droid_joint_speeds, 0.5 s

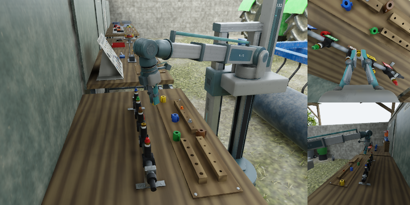R joints 61 100 164 164 0 -110 -1, 403 -644 193, -9 16 -98, 87 49 0, 11. Torso joints 651. Camera 1237 -783 568, -90 15 -41, 16 99 -1

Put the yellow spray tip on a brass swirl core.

[-0.11, -0.06, 0.076, 0.076, -0.01, 0.05, 0.00, 0.91, 0.000]
